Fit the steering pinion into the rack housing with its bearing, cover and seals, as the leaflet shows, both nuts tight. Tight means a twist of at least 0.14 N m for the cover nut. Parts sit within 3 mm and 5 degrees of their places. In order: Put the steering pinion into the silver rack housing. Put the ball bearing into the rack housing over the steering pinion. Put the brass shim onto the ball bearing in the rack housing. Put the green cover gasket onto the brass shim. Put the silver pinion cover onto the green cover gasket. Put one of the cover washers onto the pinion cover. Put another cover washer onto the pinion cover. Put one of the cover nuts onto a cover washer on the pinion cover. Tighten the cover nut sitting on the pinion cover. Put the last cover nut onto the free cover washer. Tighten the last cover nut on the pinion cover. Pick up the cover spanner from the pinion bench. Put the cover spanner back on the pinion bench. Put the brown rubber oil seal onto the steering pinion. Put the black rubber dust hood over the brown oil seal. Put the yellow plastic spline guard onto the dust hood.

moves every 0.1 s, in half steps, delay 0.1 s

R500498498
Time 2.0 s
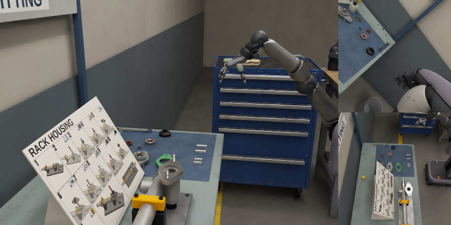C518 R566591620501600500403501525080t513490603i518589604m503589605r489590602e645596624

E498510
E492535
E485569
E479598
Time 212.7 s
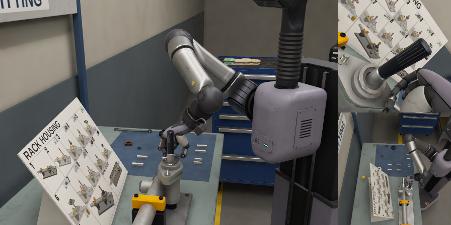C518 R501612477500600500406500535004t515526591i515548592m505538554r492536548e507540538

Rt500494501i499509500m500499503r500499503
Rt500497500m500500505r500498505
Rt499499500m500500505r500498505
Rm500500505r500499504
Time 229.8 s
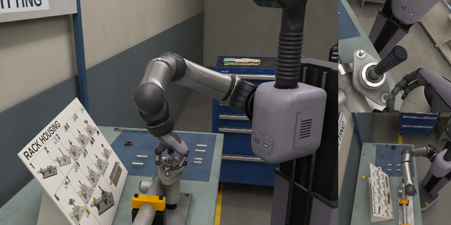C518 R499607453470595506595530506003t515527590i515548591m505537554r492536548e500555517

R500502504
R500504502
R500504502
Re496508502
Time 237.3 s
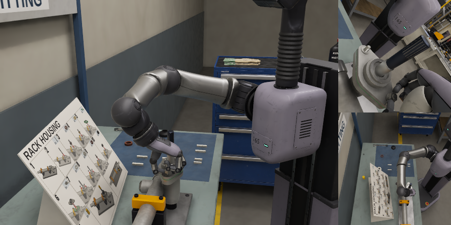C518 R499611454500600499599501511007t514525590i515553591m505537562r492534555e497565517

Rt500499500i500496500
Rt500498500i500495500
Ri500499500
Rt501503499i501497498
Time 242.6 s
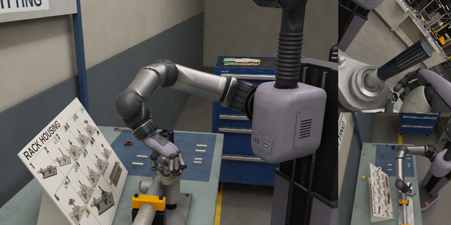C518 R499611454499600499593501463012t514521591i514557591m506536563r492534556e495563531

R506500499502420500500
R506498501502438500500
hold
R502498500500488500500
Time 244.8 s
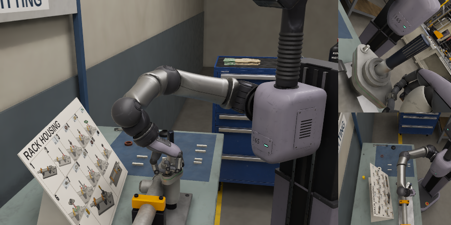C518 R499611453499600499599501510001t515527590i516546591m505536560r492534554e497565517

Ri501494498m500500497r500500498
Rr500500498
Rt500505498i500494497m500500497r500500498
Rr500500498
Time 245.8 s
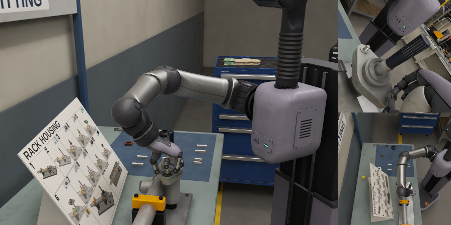C518 R499611454499600499599501510000t514528590i516545591m506537554r492534548e497565517

Rt503520488i504481486m500501499r499501499
hold
hold
Rr500501499
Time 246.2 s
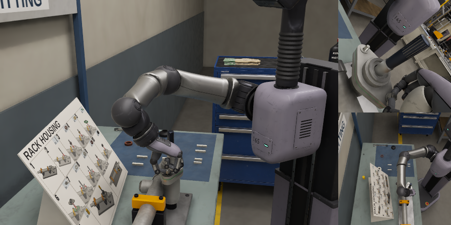C518 R499611454499600499599501510000t514529590i516545591m506538553r491535548e497565517

hold
hold
R500500498500522500500t503516491i504485489
R500500498500544500500t502513493i502488492
R500500498500566500500t502510495i502490494e489496555
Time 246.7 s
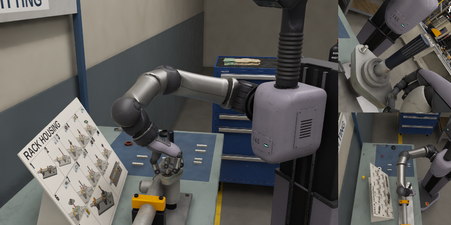C518 R499611453500600499600500503000t514529590i516545591m506538553r491536547e497565518

R500500498500576500500t502508496i502492495
R500500500500584500500t502507497i501493496
R500500500500586500500t502506498i501494497
R500500500500586500500
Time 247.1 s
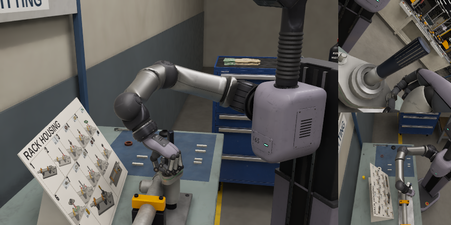C518 R499611453499600500590501456001t514528590i516545591m506538553r491536547e495563529

R500500500500584500500t502506498i501495497
R498500502498576500500t501505498i501495498e513474555
R500500502498564500500
R500500502500542500500
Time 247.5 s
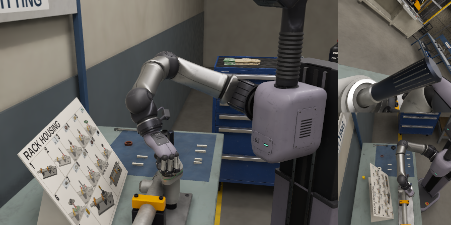C518 R499611453499600500557500418000t514529590i516545592m506538553r491536547e497558540

hold
Rr500500501
hold
Rm500499501
Rt501503499i501496498
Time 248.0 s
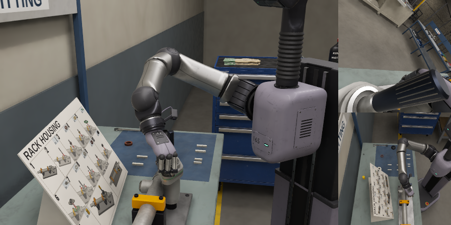C518 R499611453500600500545500411000t514529590i516545592m506537554r491536548e498556544

Rt500501500i500499500m500501500
Rt500499500i500501500m500501499
Rt500498500i499502500
Rt500496500i499504500
Rt500495500i499505500
Rt500492501i499513500m500499504r500498503
Rt500496500i499510500m500500505r500498505
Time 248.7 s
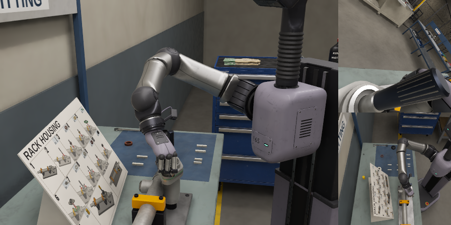C518 R499612453500600500546501411005t514525590i515549592m506538553r491536548e498556544

R502500498i499506500m500500505r500498506
Ri500501500m500500505
Ri500499500r500500503
Rm500499503
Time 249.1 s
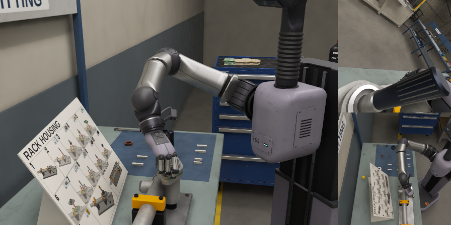C518 R498612453499600501546501411014t514521590i514558592m506538559r491534554e498556544

R502500498500496500500m500499502
R502500498500470500500
R502500498500440500500
R502498498500412500500
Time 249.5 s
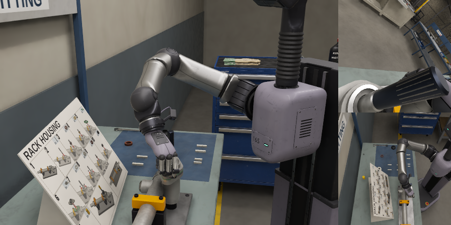C518 R499612453499600501551501414013t514521590i514557592m506537562r491534555e498557543

R504498496500396500500
R506498497500386500500
R506498497498378500500e501532396
R506498499500374500500
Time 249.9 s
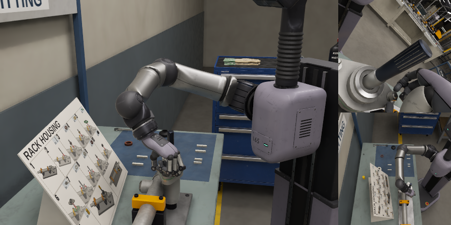C518 R498612453499600500591501458012t514521590i514557592m506537562r491534555e495563530

R506498501500374500500
R506498503502378500500e530492408
R508498503502384500500e541466419
R506498503502394502500e542458438
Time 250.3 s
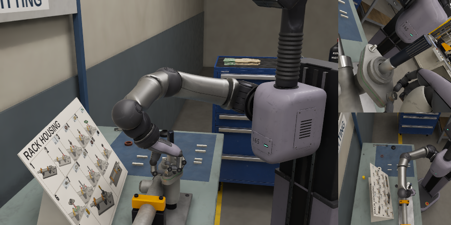C518 R498612454500600499594500535012t514521590i514557592m506537562r491534555e498566512

R504498502500410502500
R502498502500442502500
hold
R498502504500492500500
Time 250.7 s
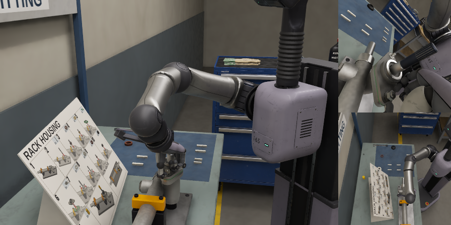C518 R499611453500600499560501580012t514521590i514557591m506536562r491534555e504560503

hold
hold
R500506500498530502500
R498504500498562502500t500503499i500498499m500500499r500500499
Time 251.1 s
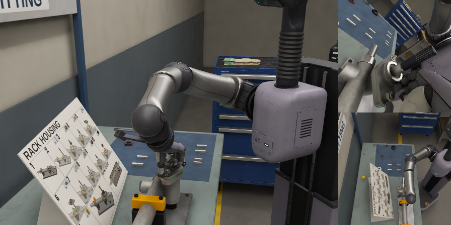C518 R499611454501600500557500582012t514521590i514557591m506536562r491534555e505560502

R498504500498588502500t501504499i501496499m500500497r500500497
R498502500498600500500
R500498498500598500500t500499501i500501501m500500502r500500502
R500496498500588500500
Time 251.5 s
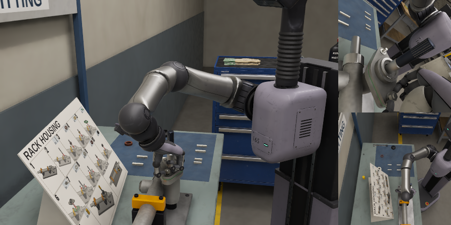C518 R499612454500600499588501547008t514525589i515554590m506537560r491534553e502560508

R502494498500556500500
R502496498500526500500
hold
hold
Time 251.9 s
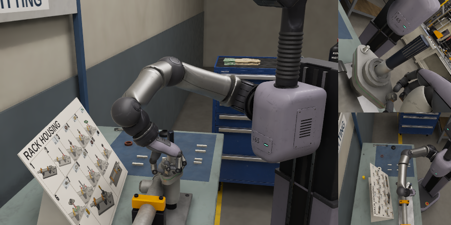C518 R499611454499600500600501509010t514523590i515556591m506536563r491534556e499558516

R502498500498500500500
hold
hold
Rt500504500i500496500
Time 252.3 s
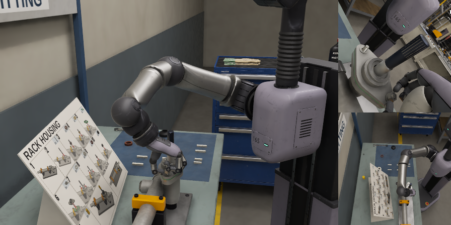C518 R499611454500600499600501508011t514523590i515556591m506536563r491534556e499558516

Rt500505500i500495500
R502500500i500495500
Rt500498500i500495500
Ri500495500
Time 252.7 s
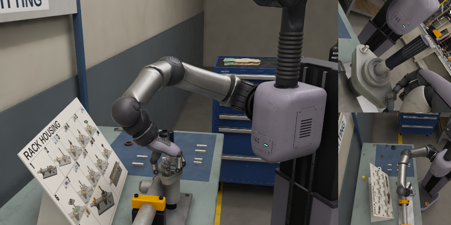C518 R499611454500600499600501508005t514526591i515552592m506536563r491534556e499558516

Ri500495500
R502500498500504500500t500500499i500499499
R500500498500524500500t501503499i501498498m500500499r500500499
R498500500500550500500t501506498i501496497m500500497r500500497
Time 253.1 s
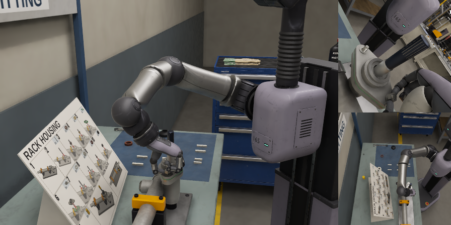C518 R499611454500600499600501508006t514524590i515548592m506536563r491534556e499558516

R498498500500572500500t501506498i501495497
R498498502500586500500t501506498i501494497m500500497
R498498500500592500500m500500497r500500498
R498500500500592500500i501493497r500500498e507472573
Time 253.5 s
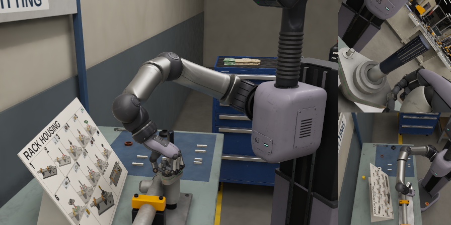C518 R499612453499600500595501470003t514527590i516548591m506537560r491534553e499555525

R498500500500586500500m500500497r500500498
R500500502498574500500r500500498
R500498502498548500500t501505499m500500497r500500498
Rt501504499i501496499
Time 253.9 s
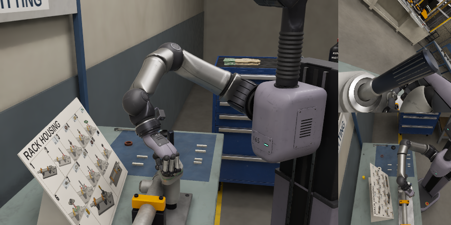C518 R499612453499600500566501425001t515528589i516546590m506537556r491534551e501550536

R500500500t500500499i500499500m500500501r500500501
Rt500498500i500501500
Rt500496500i500503499
Rt499495501i499505500
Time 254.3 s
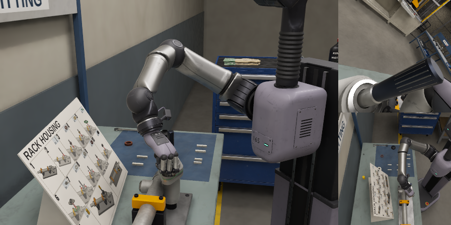C518 R498612453499600500559501419000t515528589i516546591m506537556r491534551e501548538

Rt500495501i499508500m500500503r500500502
Rt500498501i499507501m500500504r500500503
Rm499500504r500500503
R502498498500496500500m499500503r500500503
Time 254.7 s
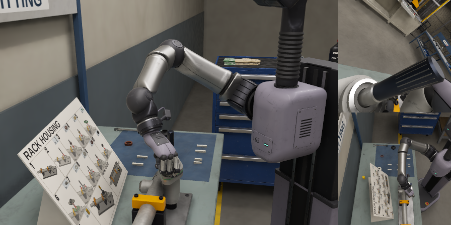C518 R498612453499600500559501419009t514523590i515554591m506537559r491534553e501548538

R504498498500474500500
R504498498502448500500t500499500
R504500496502424500500m500500501
R504500496500410500500
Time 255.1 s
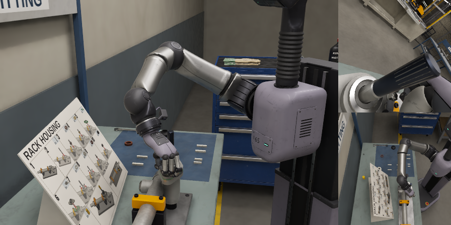C518 R499612453499600500570501428010t515524590i515556591m505536562r491534555e500551536

R506500497500400500500
R506498499500394500500
R506498501502394500500
R506500503502398500500
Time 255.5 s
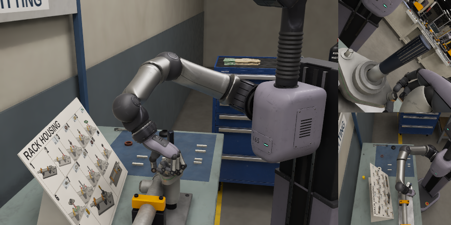C518 R499612453499600499598501481010t514523590i515556591m505536562r491534555e498557522

R506500503502408500500
R506498503500422500500
R504498500500450500500
R504498500
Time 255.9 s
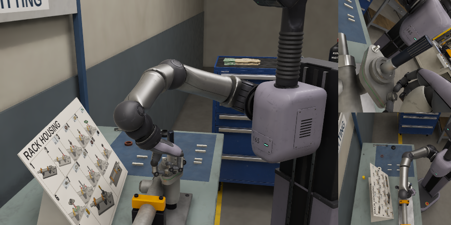C518 R499612454500600499592501539010t514523590i515556591m505536562r491534555e501560510

hold
hold
hold
Rt500505500i500495500
hold
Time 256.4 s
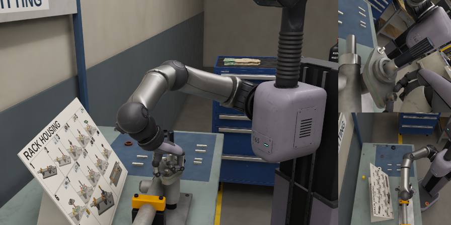C518 R499612454500600499588501548010t514523590i515556591m505536562r491534555e502560508

Rt500503500i500495500
Rt500498500i501495500
Ri501495500
Ri501495500
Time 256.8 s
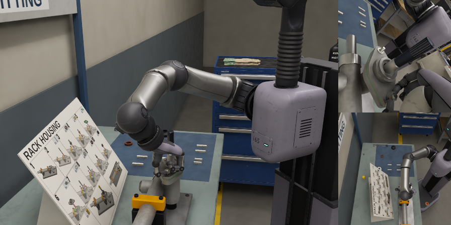C518 R499612454500600499588501548006t514525591i515550592m505536562r491534555e502560508

R502498500500514500500t500502499i500499499
R500500498500538500500t500505499i500498498m500500498r500500498
R498500498500566500500i500498498m500500497e484500543
R498500498500584500500r500500497
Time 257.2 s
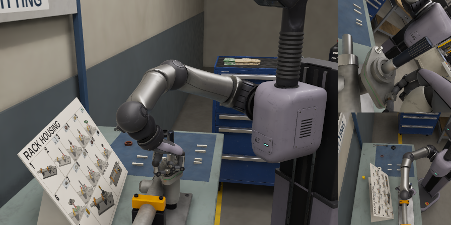C518 R499612454500600499592501540004t514525590i516547591m505537562r491534555e501559509

R498500498500596500500t500503499i500497499m500500497
R498502498500604500500t501504499i501497499r500500498
R498502498500606500500t501505499i501496499m500500497r500500498
R498500500498604500500t501505499i501496499r500500498
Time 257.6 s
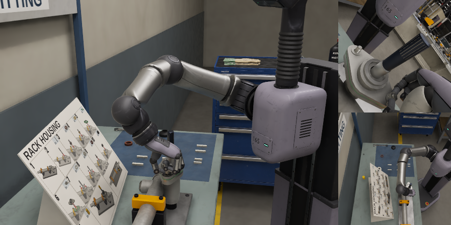C518 R499612453499600500599501484001t514527590i516546590m505537558r491534552e498557522

R498500500498598500500t501506498i501495498m500500497r500500498
R498500500498588500500t501506498r500501498
R500500500500566500500i500494498m500500498r500501498
R500500500500536500500m500500498r500501498
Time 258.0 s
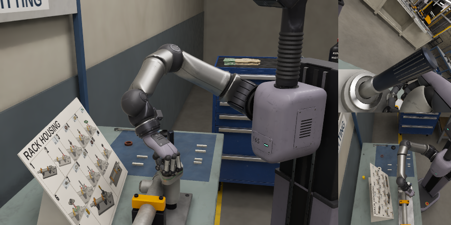C518 R499612453499600500570501429000t514529590i517545591m505537555r491534550e500551535

Rt501503499i500498499m500500499r500499500
Rt501500500i501502499m500500503r500499503
Rt500498500i501505500
Rt500494501i500507500
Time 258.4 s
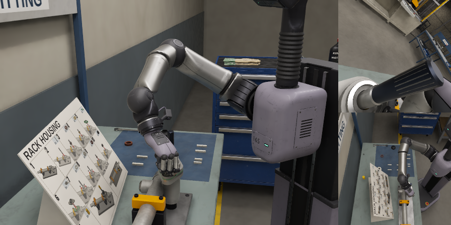C518 R499612453499600500558501419000t515529590i517545591m505537555r491534549e502548538

Rt499494501i499507500m500500503r500500502
Rt500497500m500500504r500500503
Ri498504501r500500503
Rm500500503r500500503
